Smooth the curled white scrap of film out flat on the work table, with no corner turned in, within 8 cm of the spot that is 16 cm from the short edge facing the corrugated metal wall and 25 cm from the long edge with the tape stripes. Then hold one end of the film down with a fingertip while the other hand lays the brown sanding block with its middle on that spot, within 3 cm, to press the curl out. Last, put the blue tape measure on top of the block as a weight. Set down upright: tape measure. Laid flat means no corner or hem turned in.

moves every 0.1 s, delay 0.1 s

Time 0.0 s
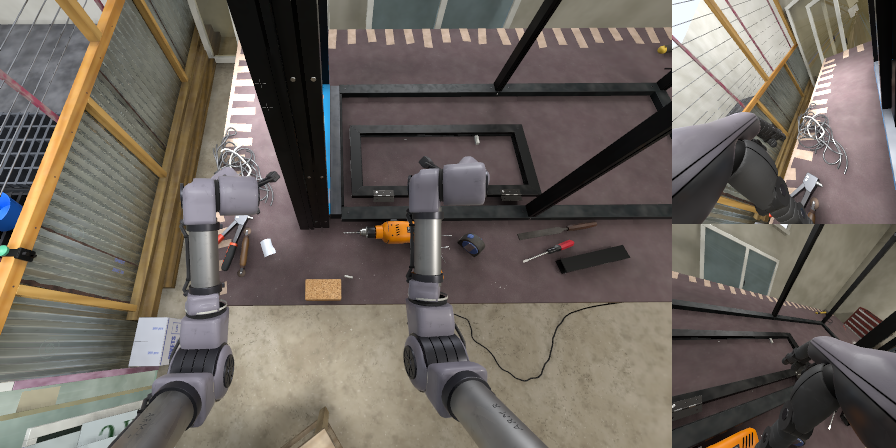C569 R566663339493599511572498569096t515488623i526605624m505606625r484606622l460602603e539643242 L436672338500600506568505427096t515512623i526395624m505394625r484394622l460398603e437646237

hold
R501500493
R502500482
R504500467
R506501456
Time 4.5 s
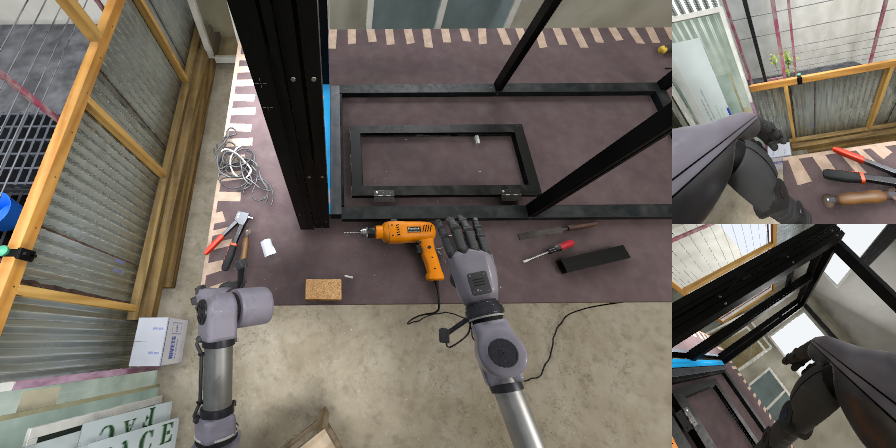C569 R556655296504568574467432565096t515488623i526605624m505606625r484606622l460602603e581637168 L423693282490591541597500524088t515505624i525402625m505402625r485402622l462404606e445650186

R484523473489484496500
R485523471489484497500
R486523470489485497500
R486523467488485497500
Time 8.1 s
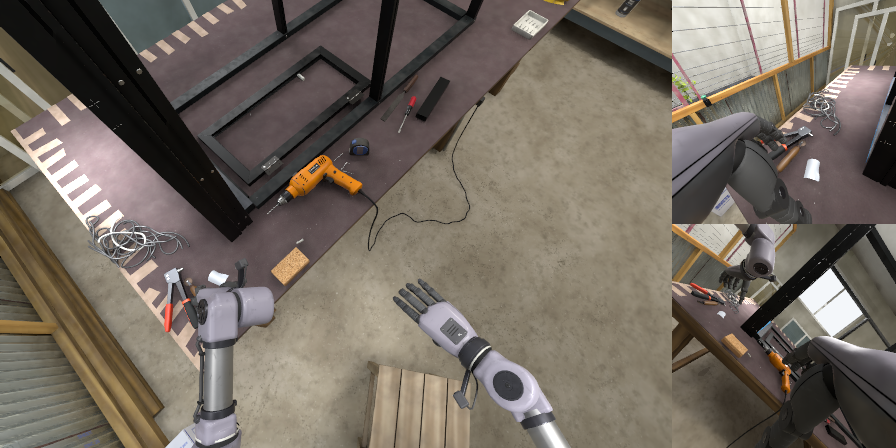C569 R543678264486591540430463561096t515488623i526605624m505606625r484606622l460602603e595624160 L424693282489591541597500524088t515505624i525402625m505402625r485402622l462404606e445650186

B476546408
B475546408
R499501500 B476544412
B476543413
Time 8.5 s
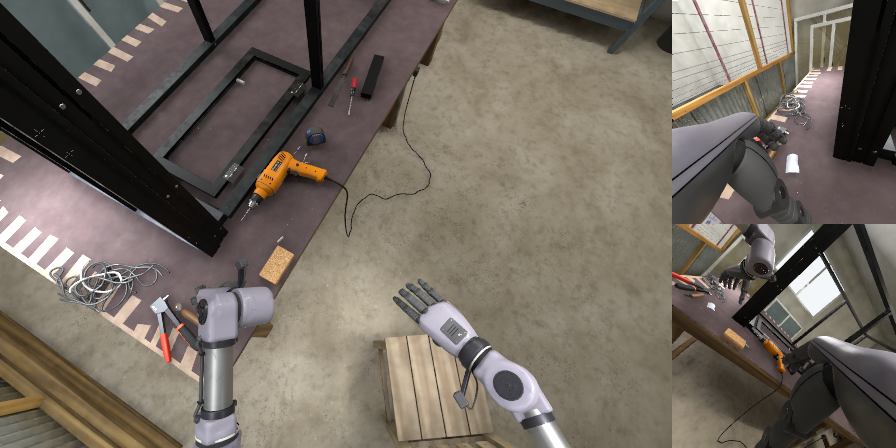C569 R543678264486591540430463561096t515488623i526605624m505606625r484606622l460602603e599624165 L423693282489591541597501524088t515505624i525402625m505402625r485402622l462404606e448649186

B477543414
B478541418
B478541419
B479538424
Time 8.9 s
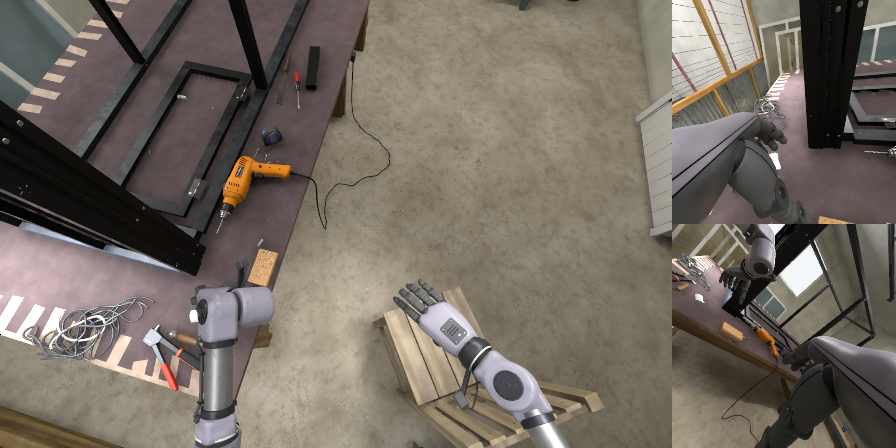C569 R543678264486591540430463561096t515488623i526605624m505606625r484606622l460602603e595624160 L423693282489591541597501524088t515505624i525402625m505402625r485402622l462404606e446649186

B480536427
B481534430
B482531436
B482530439
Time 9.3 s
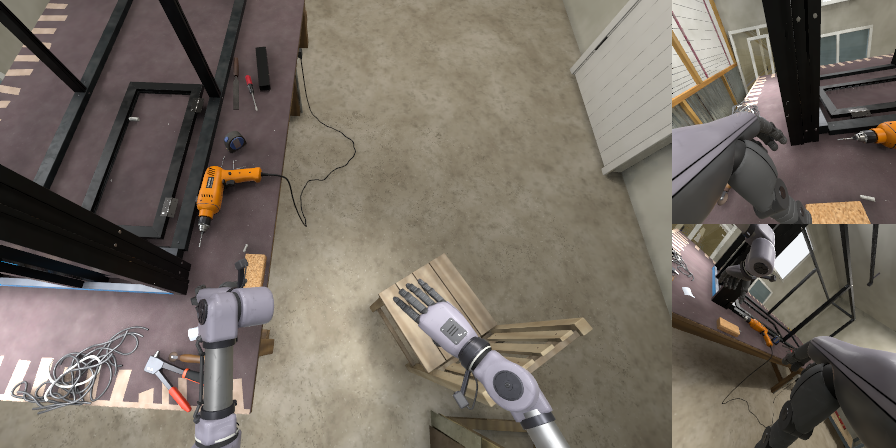C569 R543678264486591540430463561096t515488623i526605624m505606625r484606622l460602603e595624160 L423693282489591541597500524088t515505624i525402625m505402625r485402622l462404606e445650186

B484528444
B486525450
B487521456
B489518462
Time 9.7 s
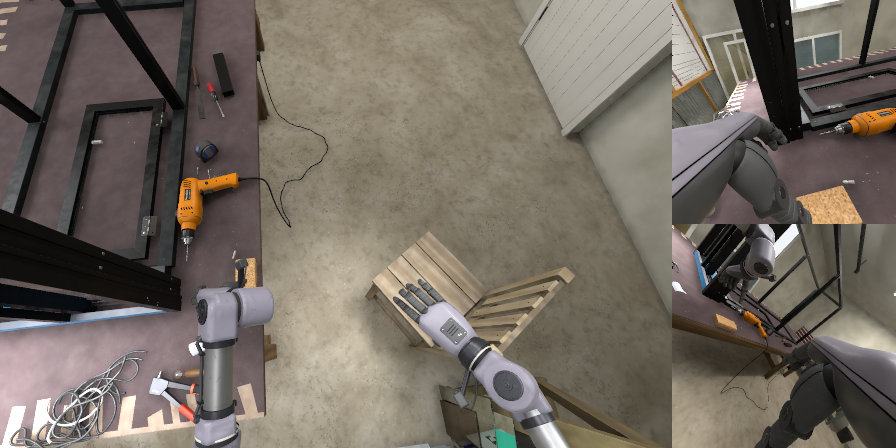C569 R543678264486591540430463561096t515488623i526605624m505606625r484606622l460602603e597624162 L423693282489591541597500524088t515505624i525402625m505402625r485402622l462404606e447650186

B491515468
B492513473
B494510480
B496506487
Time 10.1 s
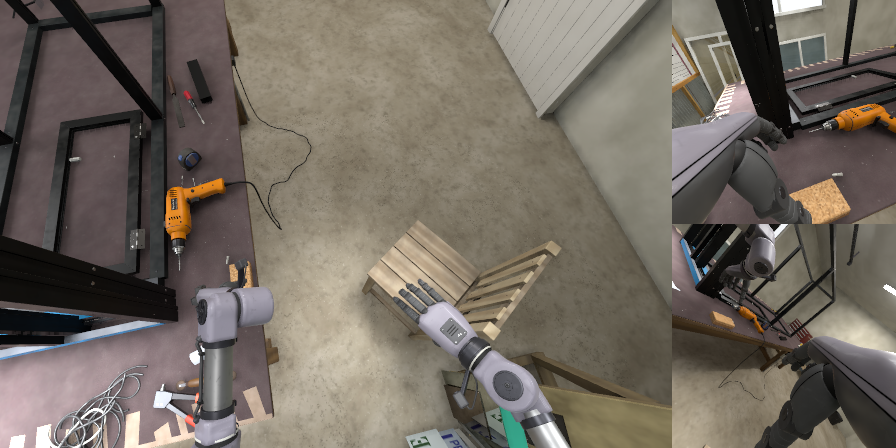C569 R543678264486591540430463561096t515488623i526605624m505606625r484606622l460602603e595624160 L423693282490591541597500524088t515505624i525402625m505402625r485402622l462404606e445650186

hold
hold
hold
hold
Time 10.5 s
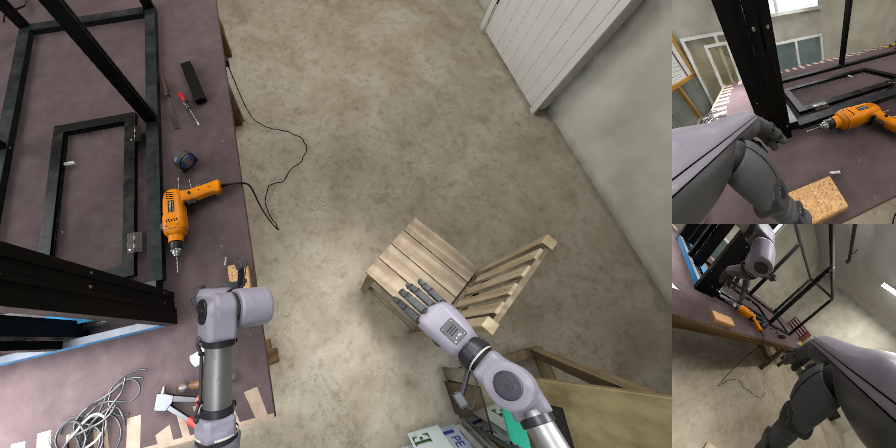C569 R543678264486591540430463561096t515488623i526605624m505606625r484606622l460602603e595624160 L424693282490591541597500524088t515505624i525402625m505402625r485402622l462404606e445650186

hold
R500503500e500503500 L500503500e500503500
R500511500e500511500 L500511500e500511500
R500519500e500519500 L500519500e500519500
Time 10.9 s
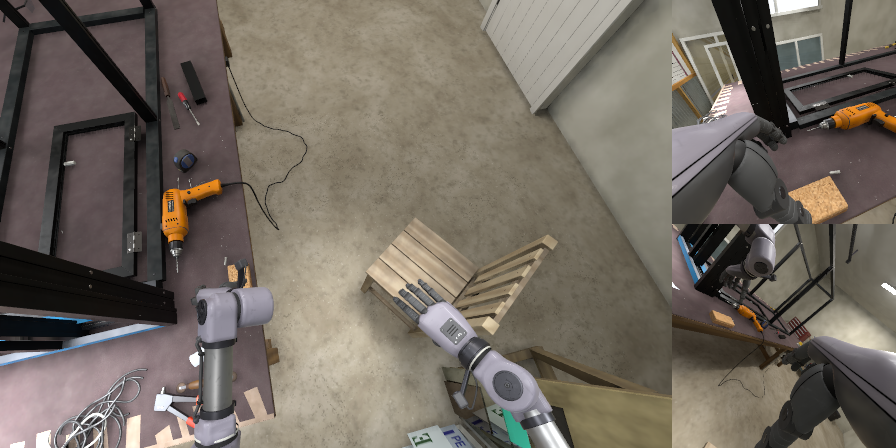C569 R543679264486591540430463561096t515488623i526605624m505606625r484606622l460602603e595625160 L423694282490591541597500524088t515505624i525402625m505402625r485402622l462404606e445650186

R500523500e500523500 L500523500e500523500
R500521500e502521500 L500521500e500522500
R500514500e502515500 L500514500e500516500
hold
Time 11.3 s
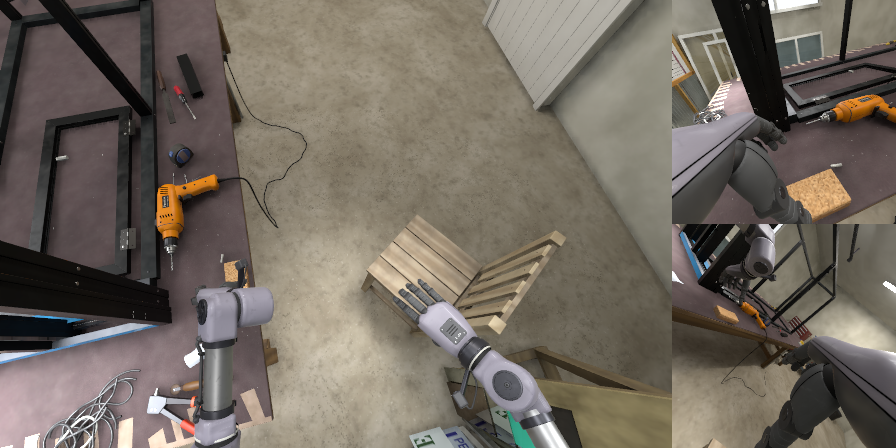C569 R543678264486591540430463561096t515488623i526605624m505606625r484606622l460602603e595624160 L423693282490591541597500524088t515505624i525402625m505402625r485402622l462404606e445650186

hold
hold
hold
hold
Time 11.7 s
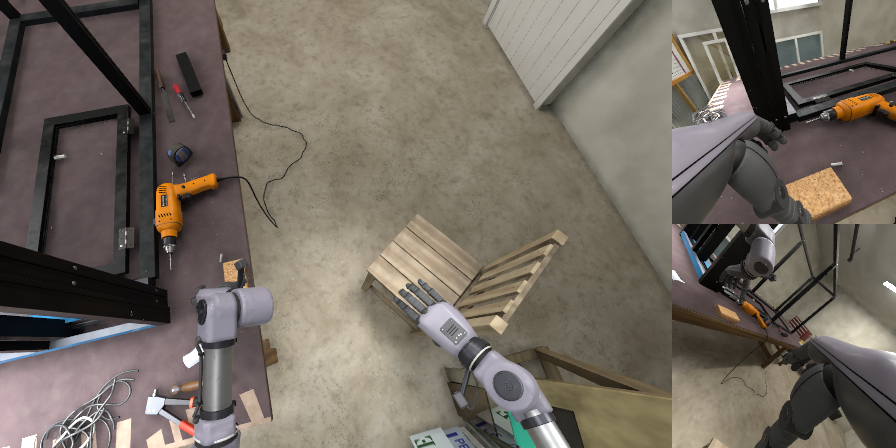C569 R543678264486591540430463561096t515488623i526605624m505606625r484606622l460602603e595624160 L423693282490591541597500524088t515505624i525402625m505402625r485402622l462404606e445650186

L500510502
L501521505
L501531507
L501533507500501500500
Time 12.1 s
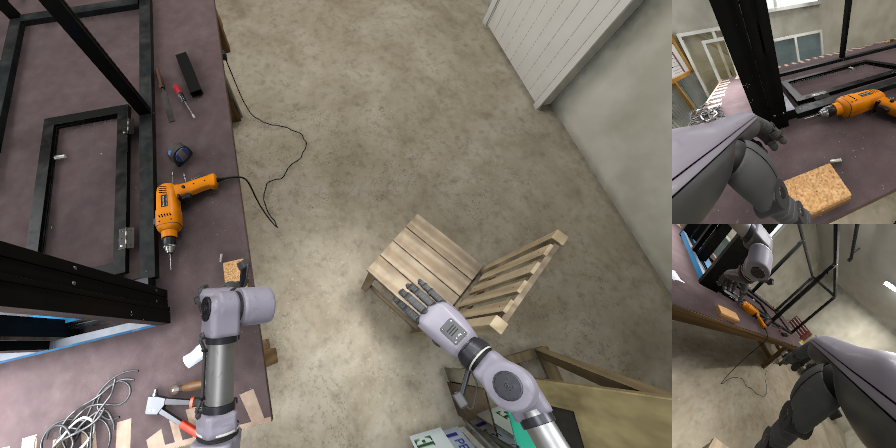C569 R543678264486591540430463561096t515488623i526605624m505606625r484606622l460602603e595624160 L424701284490591541597500524088t515505624i525402625m505402625r485402622l462404606e445650188

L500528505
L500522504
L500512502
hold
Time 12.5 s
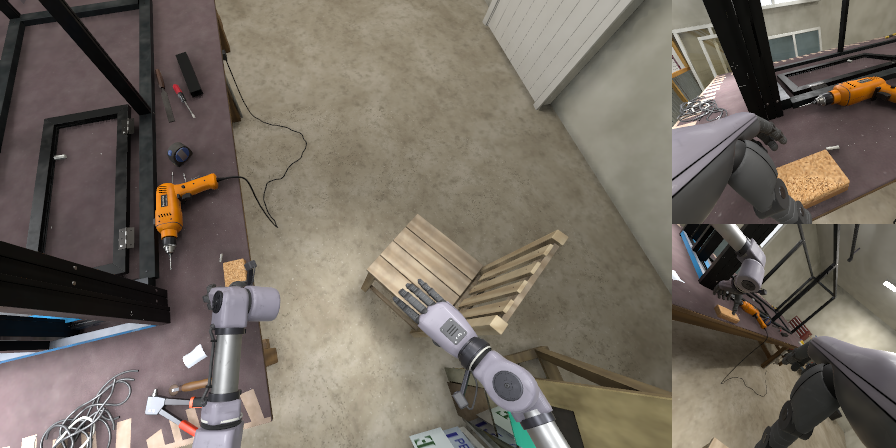C569 R543678264486591540430463561096t515488623i526605624m505606625r484606622l460602603e595624160 L424710286490591541597500523088t515505624i525402625m505402625r485402622l462404606e444651191

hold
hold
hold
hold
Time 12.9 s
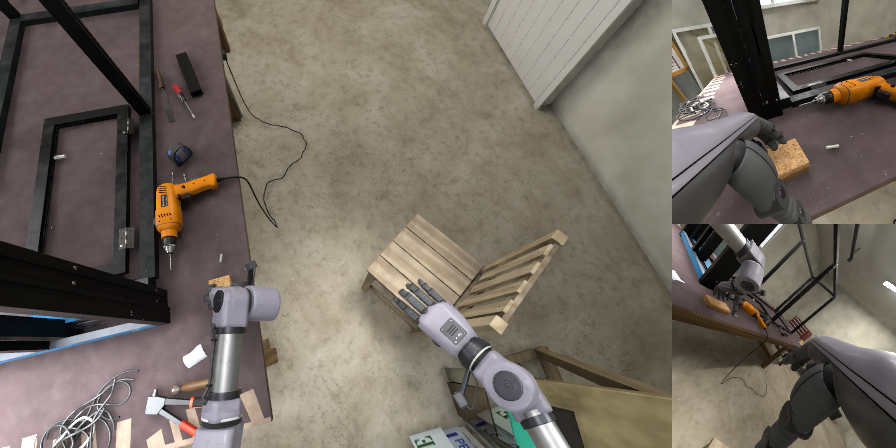C569 R543678264486591540430463561096t515488623i526605624m505606625r484606622l460602603e595624160 L424710286490591541597500523088t515505624i525402625m505402625r485402622l462404606e444651191

L493501490500498500500
L486502479500497500500
L480503471500496500500
L480505472500496500500
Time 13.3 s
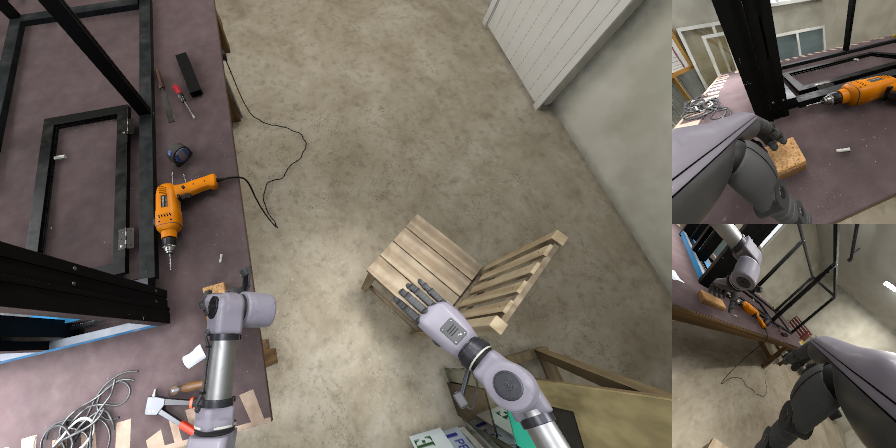C569 R543678264486591540430463561096t515488623i526605624m505606625r484606622l460602603e595624160 L420710281489591541597500526088t515505624i525402625m505402625r485402622l462404606e442650188

L485511484500497499500
L491517497
L496519506
L499518507500500500500
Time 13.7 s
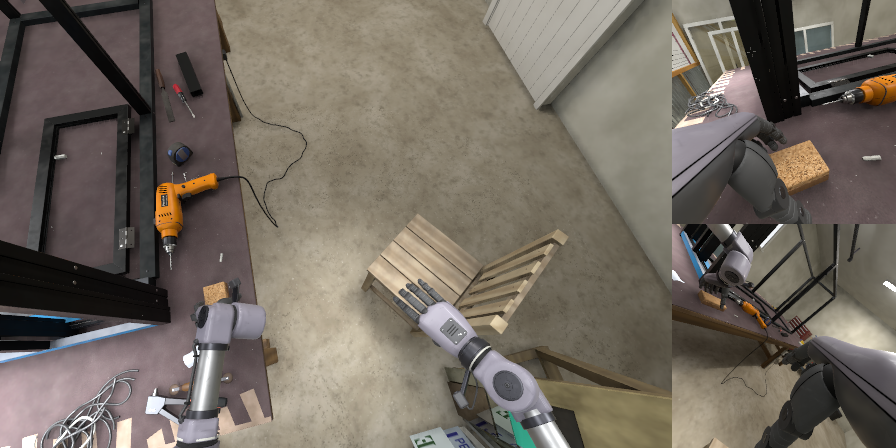C569 R543678264486591540430463561096t515488623i526605624m505606625r484606622l460602603e595624160 L414715276488591540596500529088t515505624i525402625m505402625r485401621l462404606e435649184

L499511505
hold
hold
hold
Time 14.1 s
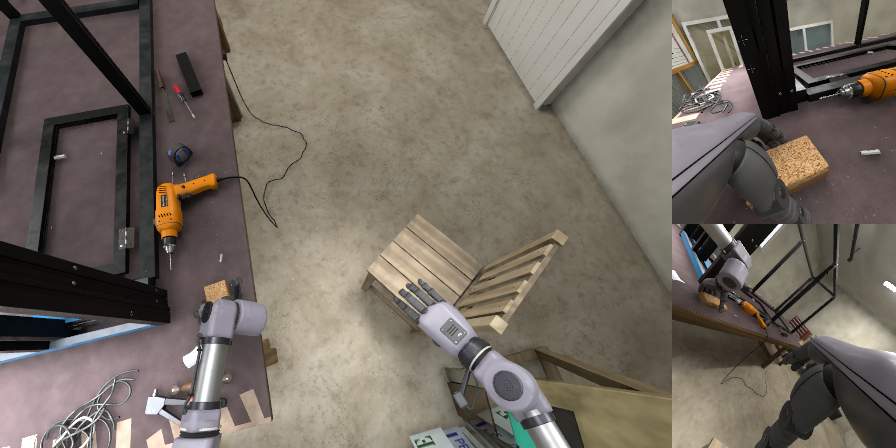C569 R543678264486591540430463561096t515488623i526605624m505606625r484606622l460602603e595624160 L414719277488591540596500529088t515505624i525402625m505402625r485401622l462404606e434650187

L499500495500499500500
L497501491500497500500
L496501489500497500500
L496500492500498500500
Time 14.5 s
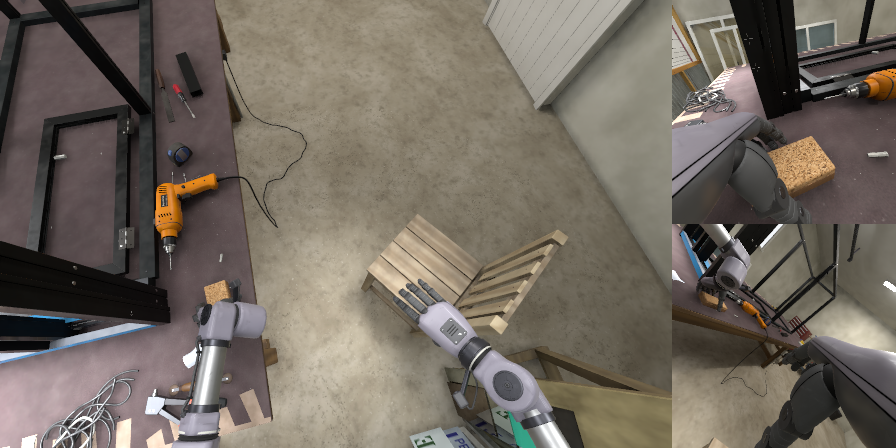C569 R543678264486591540430463561096t515488623i526605624m505606625r484606622l460602603e595624160 L413720275487591540595500532088t515505624i525402625m505402625r485401622l462404606e434649186

L498500495
L499500498500499500500
hold
hold
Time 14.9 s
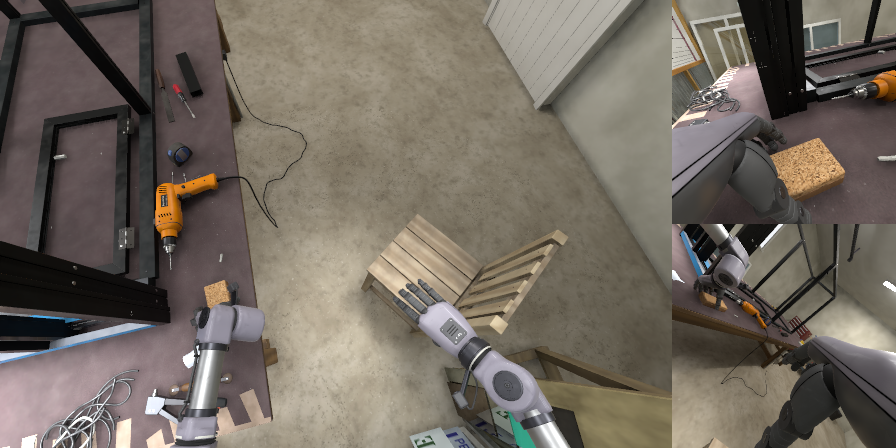C569 R543678264486591540430463561096t515488623i526605624m505606625r484606622l460602603e595624160 L412719273486591540594500533088t515505624i525402625m505402625r485401622l462404606e433649185

Lt500499500i500503500m500502500r500502500l503512504
Lt500495500i499507500m500505500r500505500l503516504
Lt500492500i499509500m500508500r501508500l504517503
Lt500490500i499510500m500510500r501510500l501507501
Lt500489500i499510500m500511500r501511500l501504500
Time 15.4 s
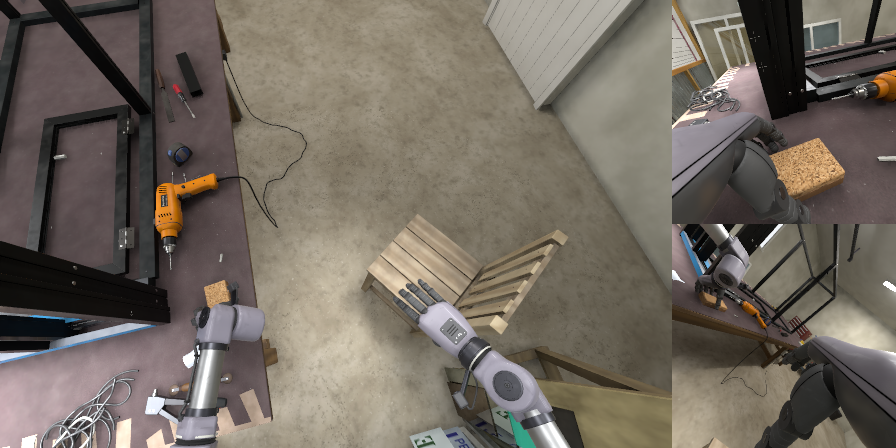C569 R543678264486591540430463561096t515488623i526605624m505606625r484606622l460602603e595624160 L412719273486591540594500533075t515499625i524410625m505408625r485408622l465421610e433649185

Lt500489500i499511500m500511500r501511500l501504500
Lt500490500i499511500m500511500r501511500l501503500
Lt500499500i500501500m500499500r501506500l500499500
Lt500491500i500503500m500499500r500501500
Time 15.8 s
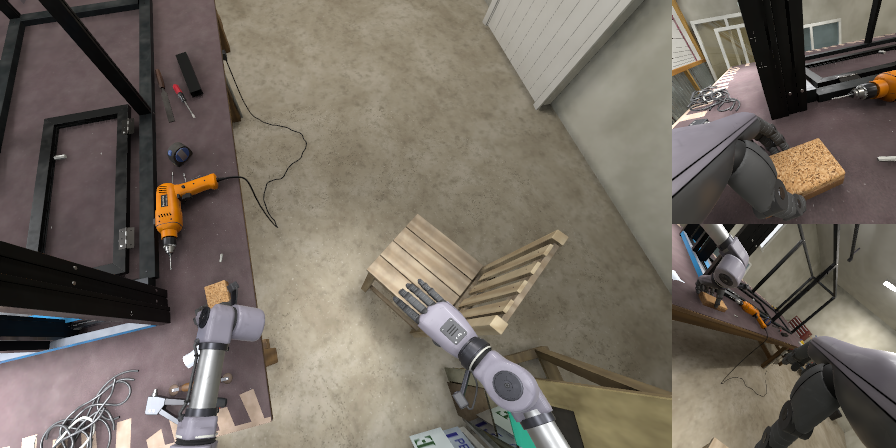C569 R543678264486591540430463561096t515488623i526605624m505606625r484606622l460602603e595624160 L412719273486591540594500533058t515493625i524419625m505419626r486420622l466424610e433649185

Lt501483499i500505500m500499500r500501500
Lt501480498i500507499m500503499
Lt501481498i499510499m500505499r500502500
Li499511499m500506499l500502500
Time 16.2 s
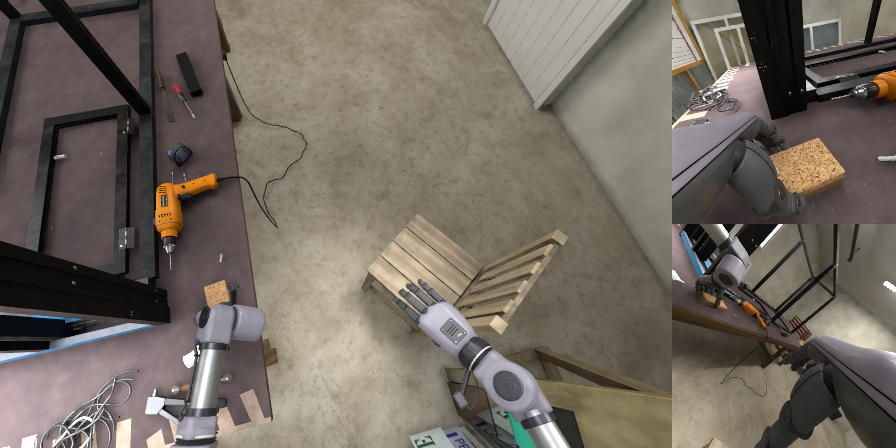C569 R543678264486591540430463561096t515488623i526605624m505606625r484606622l460602603e595624160 L412719273486591540594500533058t515490625i524418625m505417625r486418622l465422610e433649185

Li499512499
hold
L500498500i499511499
L500489500
L500478500
L501465502
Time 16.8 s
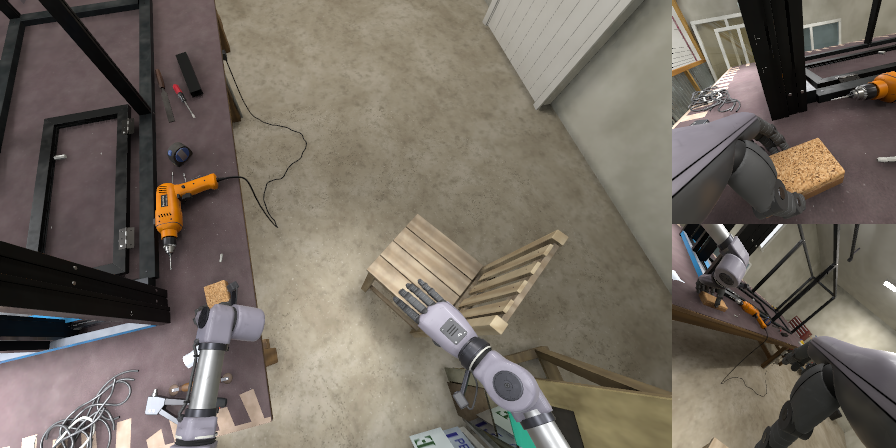C569 R543678264486591540430463561096t515488623i526605624m505606625r484606622l460602603e595624160 L413717273486591540594500533057t515490625i524418625m505418625r486418622l466424610e433649184

L502457505
L506454512
L511456517
L514460522
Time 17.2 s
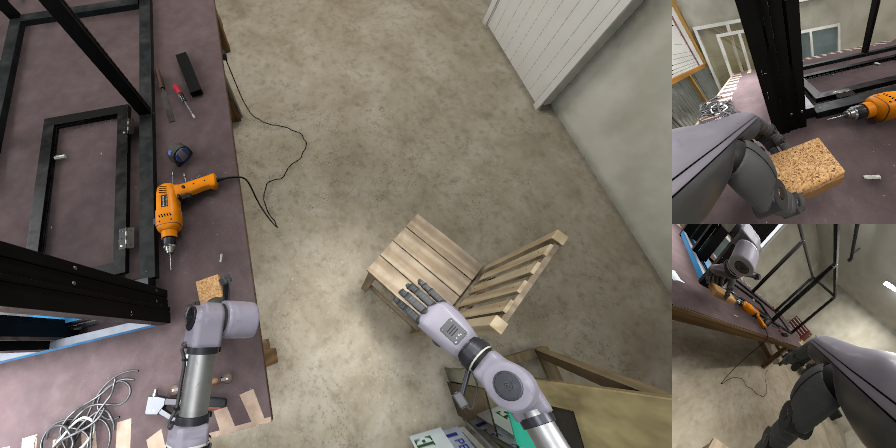C569 R543678264486591540430463561096t515488623i526605624m505606625r484606622l460602603e595624160 L414702275486591540594500533057t515490625i524418625m505418625r486418622l466424610e432648183

L514466523
L511474519
L508481513
L504490507
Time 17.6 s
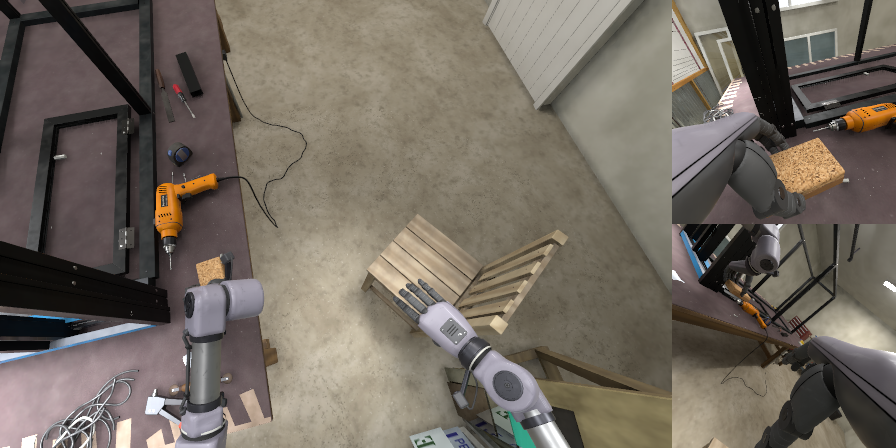C569 R543678264486591540430463561096t515488623i526605624m505606625r484606622l460602603e595624160 L419688283487591540594499533057t515490625i524418625m505418625r486418622l466424610e440651190

hold
hold
hold
Rt505503501i500503499
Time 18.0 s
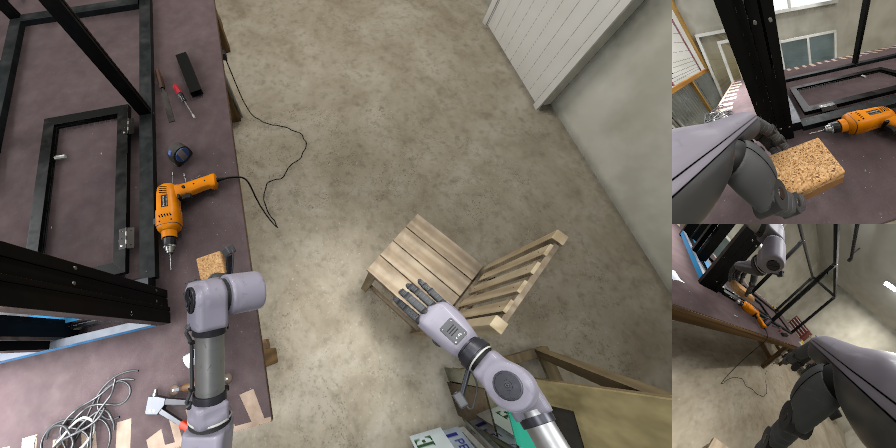C569 R543678264486591540430463561096t515488623i526605624m505606625r484606622l460602603e595624160 L420685285486591540594500533057t515490625i524418625m505418625r486418622l466424610e442651192

Rt534524502i501513494m500508499r500503499
Rt557554489i502522488m500522495r499512496l499504497
Rt553580469i504534475m500535486r498525488l498508495
Rt516589453i503525479m500532484r497528484l497515488
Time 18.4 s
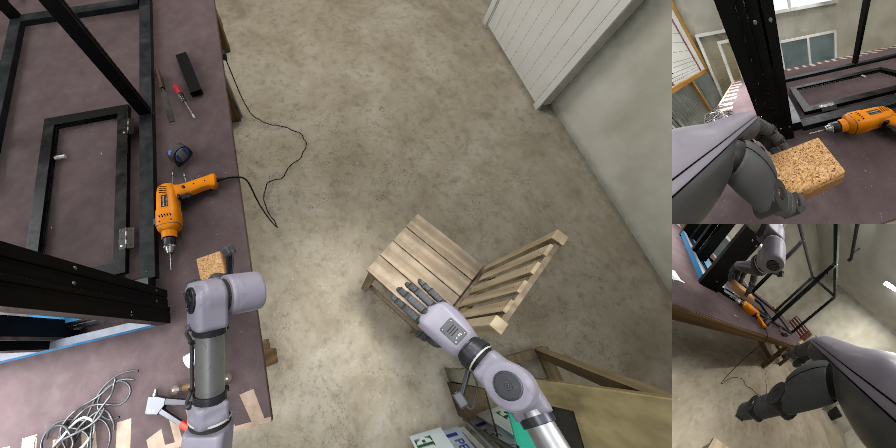C569 R543678264486591540430463561077t572535614i528627613m505628620r483619617l460604602e595624160 L420685285486591540594500533057t515490625i524418625m505418625r486418622l466424610e442651192

Rt486567461i502513487m500521486r498520486l496517485
Rm500510491r499510492l497511489
Rt486511496i500499501m500503497
Rt494498505i499492508m500477514r501492507l500500499
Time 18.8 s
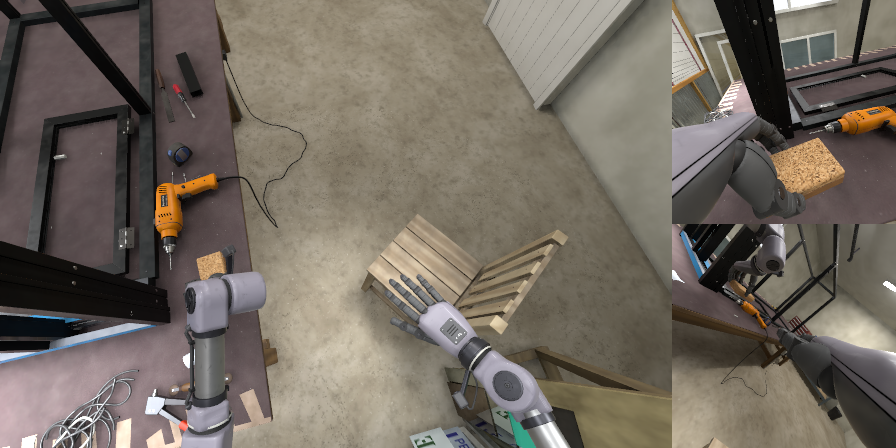C569 R543678264486591540430463561028t559601576i530640600m505649606r481639603l457618591e595624160 L420685285486591540594500533057t515490625i524418625m505418625r486418622l466424610e442651192

Rt492489513i498486513m500420514r505450519l505479512
Rt485483516i497474518m500395475r508407495l513437507
Rt478483513m500419446r507411454l516421474
Rt482487507m500467449r503448441l511444452
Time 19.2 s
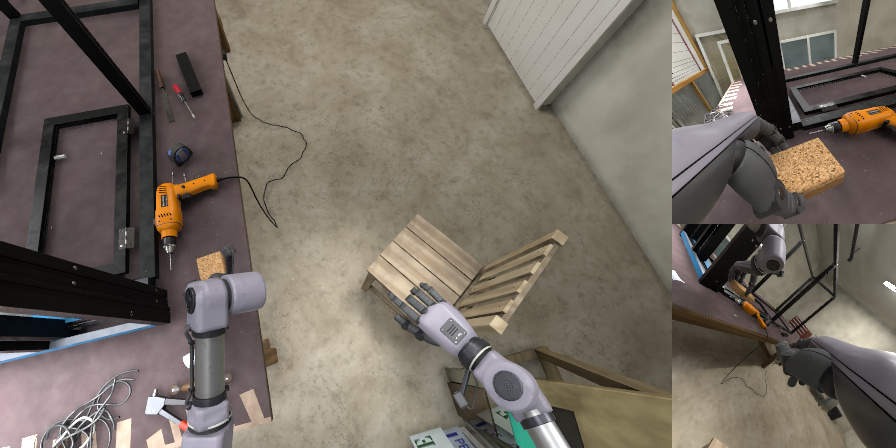C569 R543678264486591540430463561000t548589590i528621616m505553606r487565615l466574605e595624160 L420685285486591540594500533057t515490625i524418625m505418625r486418622l466424610e442651192

Rt489493502i499494503l504479459
Rt496496501m500500493l500498483
Rm500501495r500501494l500500495
Rm500501495r500502495l500501496 B497501501
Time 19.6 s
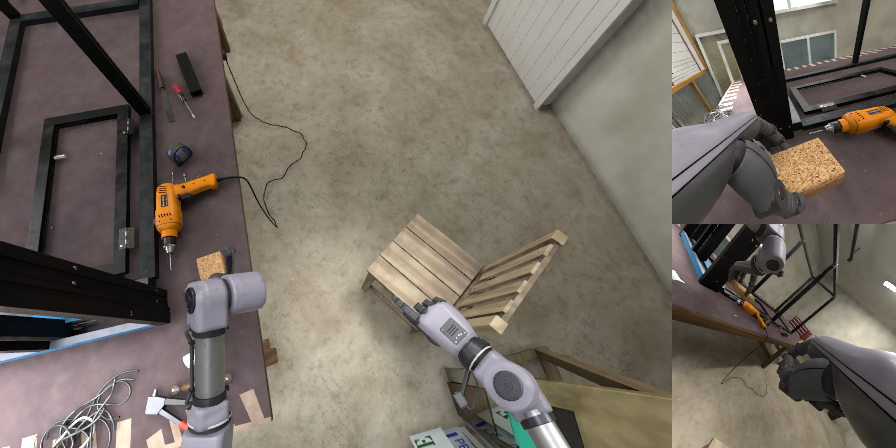C569 R543678264486591540430463561000t533579595i527611621m505539567r489536562l473535557e595624160 L420685285486591540594500533057t515490625i524418625m505418625r486418622l466424610e442651192

Rm500501497 B489506502
B476512504
B463519506
B452524508
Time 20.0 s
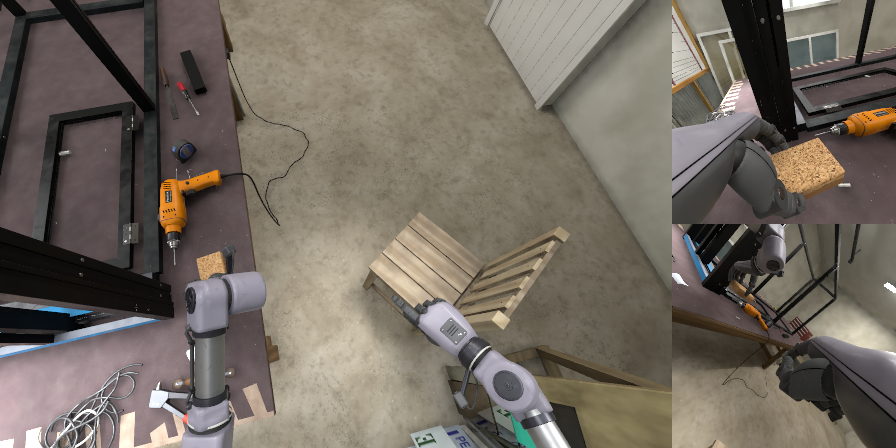C569 R543678265486591540430463561000t533578595i526611621m505540564r489538558l473536554e596624162 L420685286486591540594500533057t515490625i524418625m505418625r486418622l466424610e443651194

B446527509
B443528510
B443529510
B448527509
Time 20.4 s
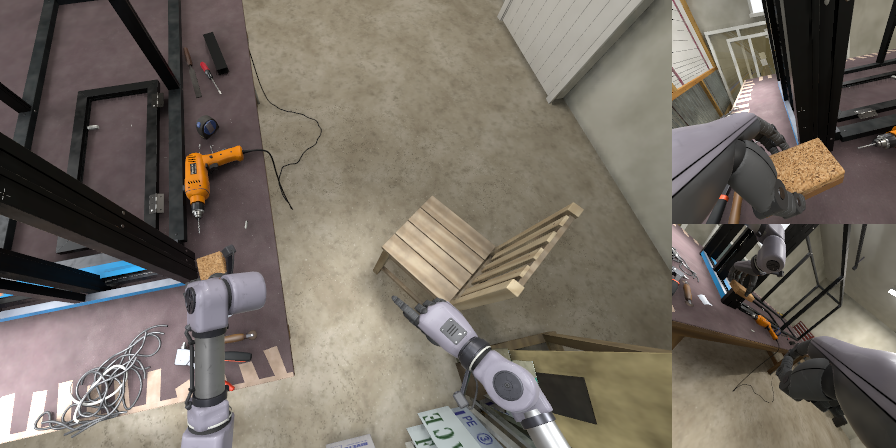C569 R543678264486591540430463561000t533578595i526611621m505540564r489538558l473536554e597624163 L420685285486591540594500533057t515490625i524418625m505418625r486418622l466424610e443651195

B454523508
B463518507
B476512504
hold
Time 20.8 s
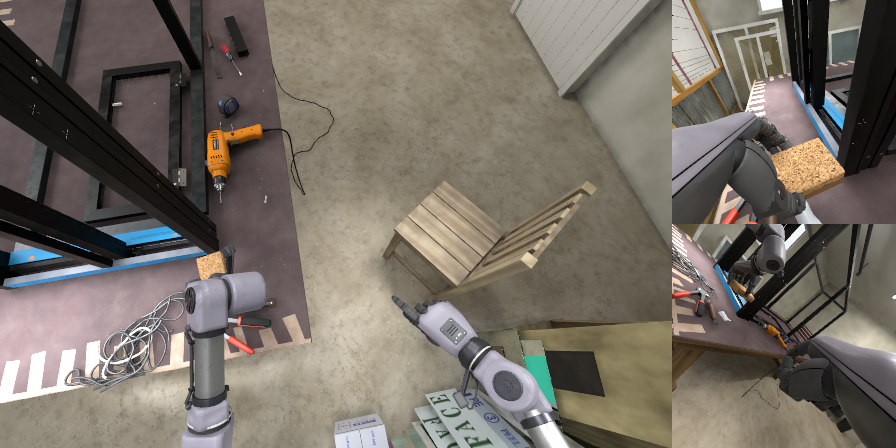C569 R543678264486591539430463561000t533578595i526611621m505540564r489538558l473536554e595624161 L420685285486591540594500533057t515490625i524418625m505418625r486418622l466424610e442651192

B499504503
B504508508
B505517514
B506525519
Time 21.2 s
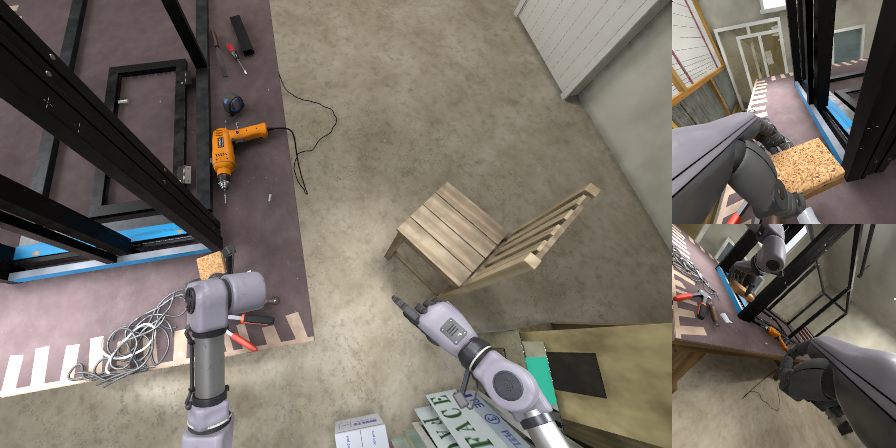C569 R543678264486591540430463561000t533578595i526611621m505540564r489538558l473536554e595624159 L420685285487591540594499533057t515490625i524418625m505418625r486418622l466424610e442651192

B507532525
B508538531
B510545536
B511551541
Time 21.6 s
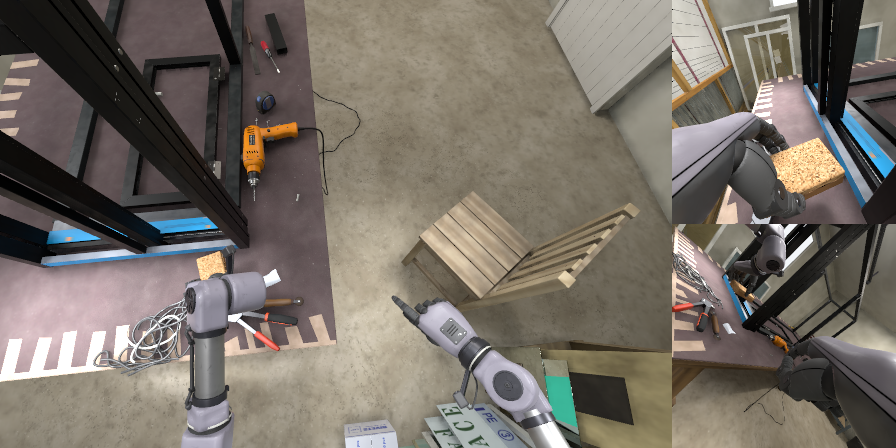C569 R543678264486591540430463561000t533578595i526611621m505540564r489538558l473536554e597624158 L420685285486591540594499533057t515490625i524418625m505418625r486418622l466424610e444651192

B512556545
B513562550
B514565552
B515568555
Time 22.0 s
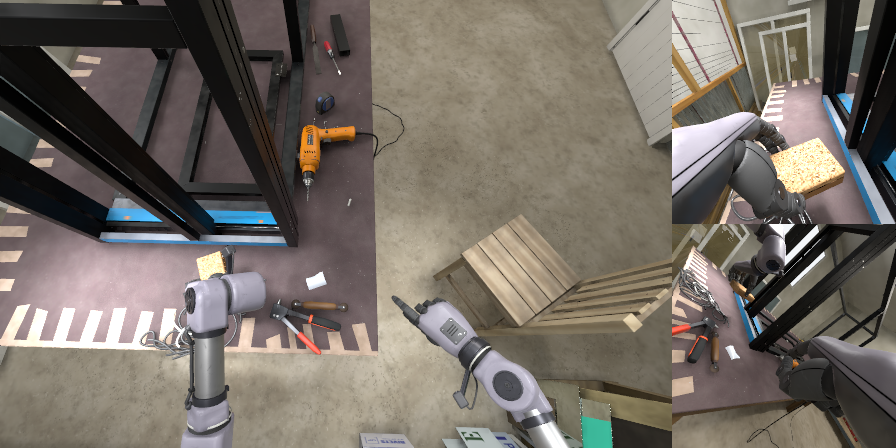C569 R543678264486591540430463561000t533578595i526611621m505540564r489538558l473536554e598624157 L420685285486591540594499533057t515490625i524418625m505418625r486418622l466424610e445651192

B515571557
B515572558
B516576561
L498500500500500501500 B516575560
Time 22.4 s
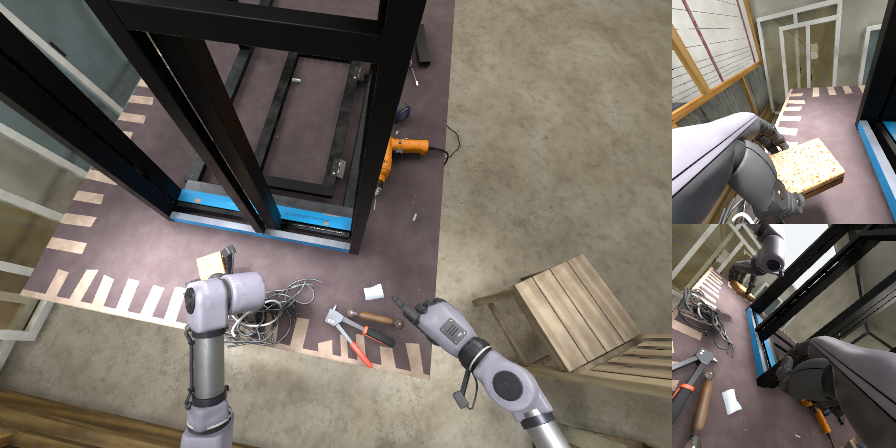C569 R543678264486591540430463561000t533578595i526611621m505540564r489538558l473536554e598624157 L420685285486591540594499533057t515490625i524418625m505418625r486418622l466424610e445651192

B516576561
L500500499 B515574559
B515573558
B515569555
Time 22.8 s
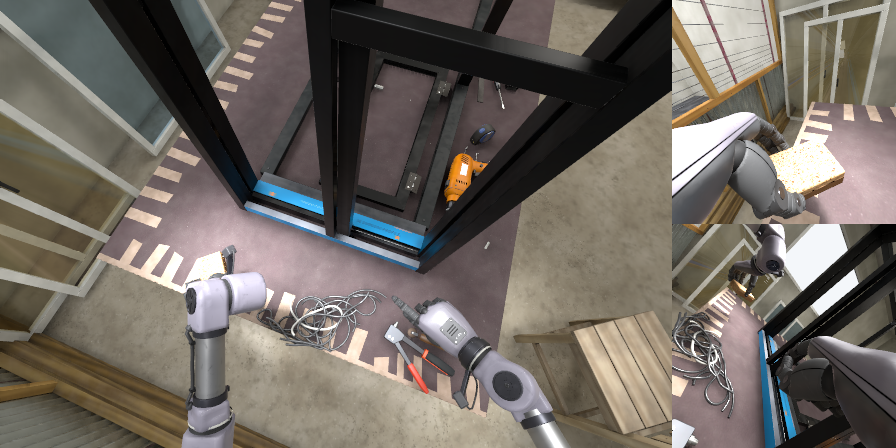C569 R543678264486591540430463561000t533578595i526611621m505540564r489538558l473536554e595624160 L420685285486591540594500533057t515490625i524418625m505418625r486418622l466424610e442651192

B514565553
B513561550
B513558547
B512553542
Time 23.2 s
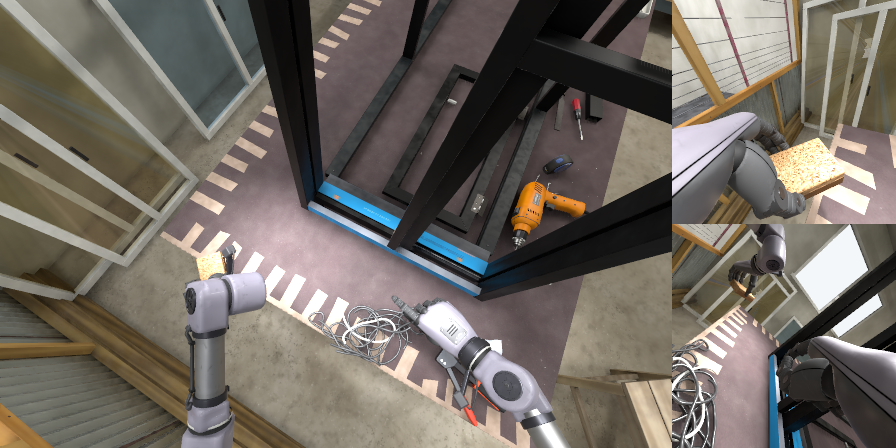C569 R543678264486591540430463561000t533578595i526611621m505540564r489538558l473536554e598624158 L420685285486591540594500533057t515490625i524418625m505418625r486418622l466424610e445651192

B511546537
B509539532
B508533527
B506526521
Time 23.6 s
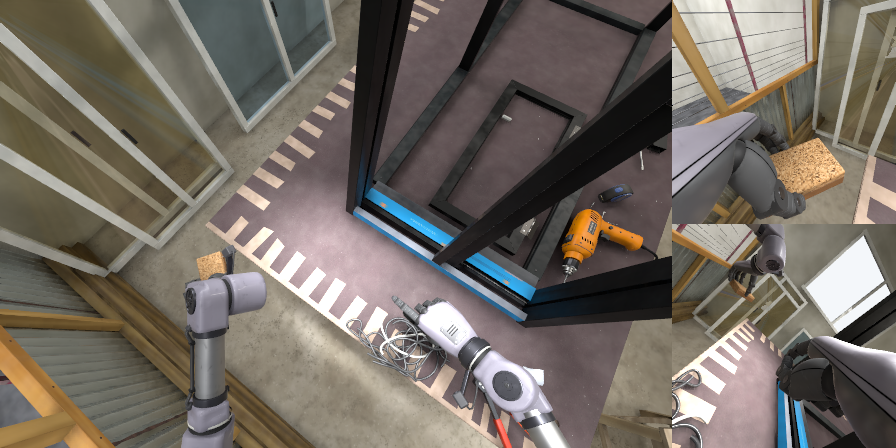C569 R543678264486591540430463561000t533578595i526611621m505540564r489538558l473536554e597624159 L420685285486591540594500533057t515490625i524418625m505418625r486418622l466424610e444651192

B505518515
B503511509
hold
hold
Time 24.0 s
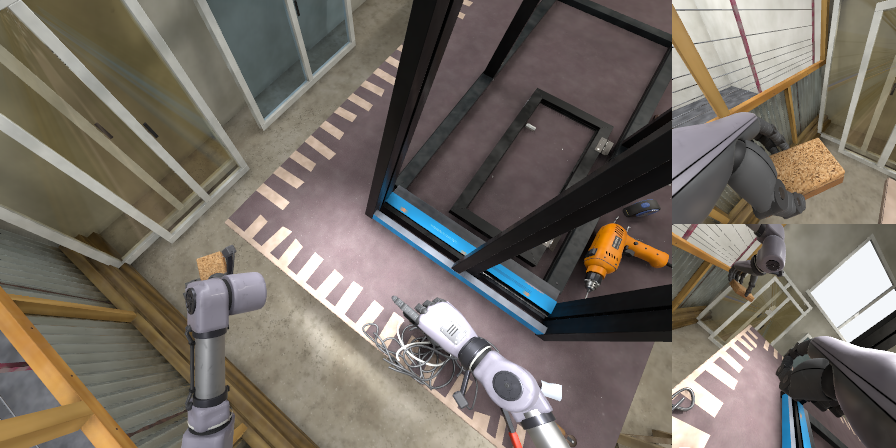C569 R543678264486591540430463561000t533578595i526611621m505540564r489538558l473536554e596624160 L420685285486591540594500533057t515490625i524418625m505418625r486418622l466424610e443651192

hold
hold
hold
hold
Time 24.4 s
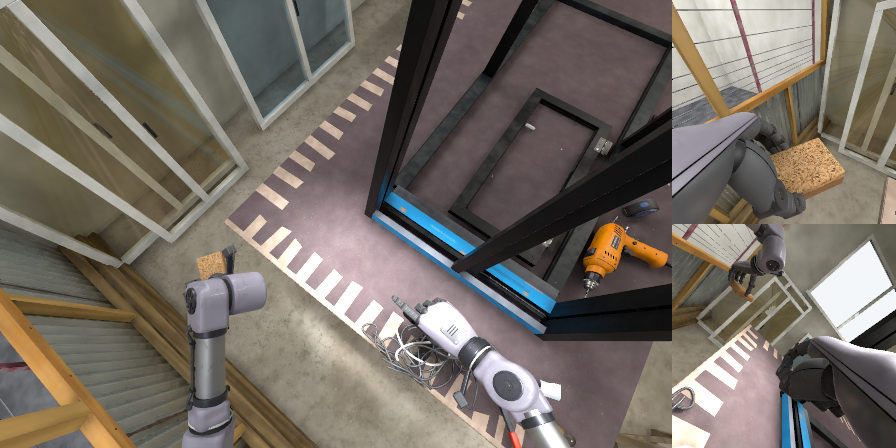C569 R543678264486591540430463561000t533578595i526611621m505540564r489538558l473536554e595624160 L420685285486591540594500533057t515490625i524418625m505418625r486418622l466424610e442651192

hold
R503505495497498500500 L497498503502500502500
R506511490494496500500 L492495506505500504500
R511518483491493500500 L488491510508500507500
R515522477489491501500 L484486513511501509500
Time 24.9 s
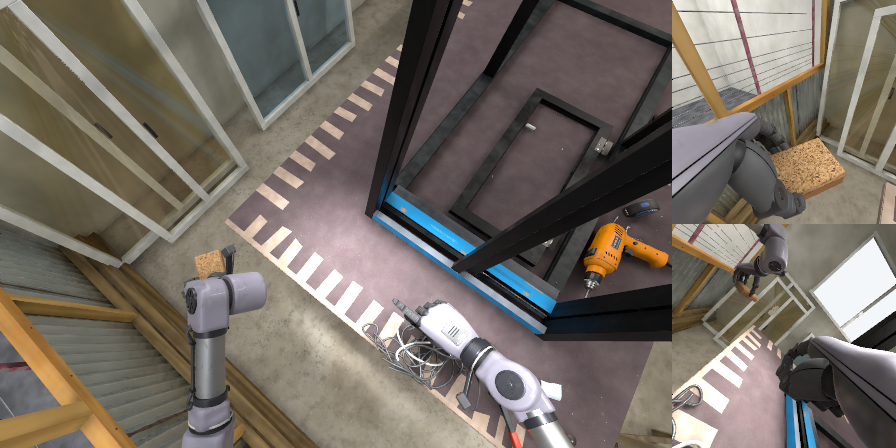C569 R544681261485593534428466560000t533578595i526611621m505540564r489538558l473536554e598623161 L418684287483588544594502533057t515490625i524418625m505418625r486418622l466424610e442651192

R521524472487490502500 L482483516513501511500
R525523470486490503500 L481481517514502512500
R530521469485490504500 L482478518514503512500
R533518470485490505500 L484477518515503512500
